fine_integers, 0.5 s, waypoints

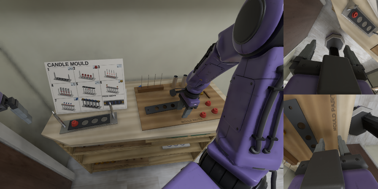R 324 -445 928, 3 8 -100, -93 36 0, 45. L 511 186 1106, 0 0 -100, 0 -100 0, 94. Base. Head -34 43. Camera 118 -46 1426, 60 -41 -69, -56 -83 0
32370,-44526,92814,-17361,25309,813,4512,51119,18560,110610,31410,3,5,9400,0,0,0,-5949,7569

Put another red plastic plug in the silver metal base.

28416,-53620,92913,-11251,28136,682,4577,51133,18558,110596,31417,2,0,9400,-1,1,1,-5945,7569
